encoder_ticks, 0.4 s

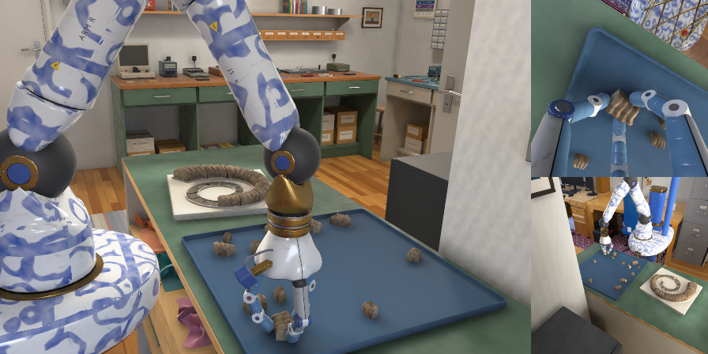R joints 17 25 -17 127 15 30 -133, 378 -167 22, 0 0 -100, 5 100 0, 31, tips 0 -22 146, 21 11 147, -21 11 146. Torso joints 530. Base. Camera 107 -688 441, 39 86 -32, 91 -40 2
2239,2327,1860,3494,2224,2391,540,31,0,-22,146,21,11,147,-21,11,146,530,0,0,2048

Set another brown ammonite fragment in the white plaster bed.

2230,2310,1851,3492,2214,2410,550,16,0,-19,145,12,9,144,-13,9,143,530,0,0,2048
